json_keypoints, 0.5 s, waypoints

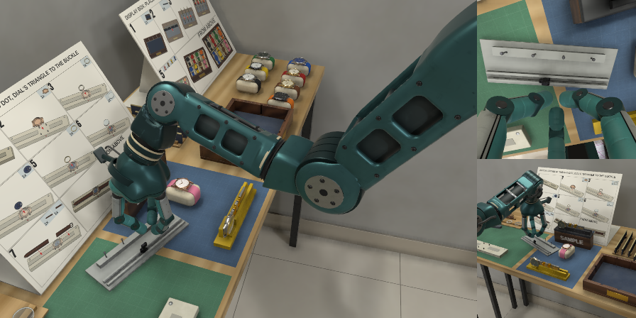R 544 30 71, -2 0 -100, -63 -78 2, 10, tips 0 -14 152, 11 6 151, -12 7 151. Base. Camera 166 464 665, 33 -71 -63, -91 -43 0
{"arm": {"points": [546.6, 30.2, 191.0, 553.2, 41.6, 70.8, 534.1, 18.1, 71.3], "thumb": [0.0, -14.0, 151.5], "index": [11.1, 6.4, 151.1], "middle": [-11.6, 6.7, 151.3]}, "base": [0.0, 0.0, 0.000]}

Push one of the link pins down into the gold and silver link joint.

{"arm": {"points": [581.7, 93.5, 174.3, 592.3, 105.9, 54.3, 569.8, 81.9, 54.4], "thumb": [0.0, -14.5, 152.3], "index": [13.3, 7.0, 152.7], "middle": [-12.5, 7.0, 152.8]}}
